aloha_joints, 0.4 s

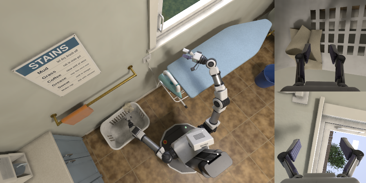R joints 163 12 45 41 -47 -148, 659 -276 1163, 89 46 -7, -3 21 98, 96. L joints 80 17 70 148 -54 9, 693 359 173, 87 -16 -46, 18 98 0, 50. Torso joints 155. Camera 257 305 2252, 30 -11 -95, -55 -83 -8
[1.404, 0.291, 1.217, 2.589, -0.947, 0.163, 0.52, 2.853, 0.208, 0.785, 0.723, -0.824, -2.583, 1.00, 0.155]

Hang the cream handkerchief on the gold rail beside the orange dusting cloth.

[1.364, 0.249, 1.202, 2.674, -1.003, 0.130, 0.75, 2.852, 0.208, 0.784, 0.723, -0.824, -2.583, 1.00, 0.155]
